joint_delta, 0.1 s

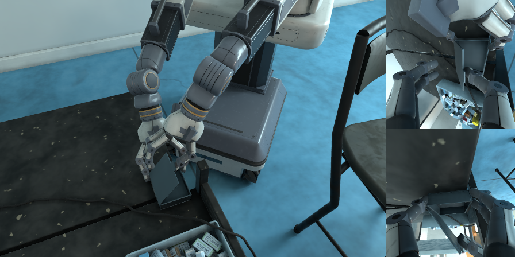R joints -7 69 99 32 -43 -142, 637 -7 20, 43 42 -80, -66 75 4, 79, tips 0 -51 145, 12 43 146, -12 45 147. L joints -9 81 107 17 -52 -51, 673 12 108, 44 -31 -84, -47 72 -51, 48, tips 0 33 145, 12 -32 146, -12 -32 146. Torso joints 355. Camera 1030 233 668, -64 -26 -73, -39 92 1

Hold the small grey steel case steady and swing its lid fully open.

R500500500500501499485t500527497i500479497m500477497 L495522526514460518499t500499500i500500500m500500500
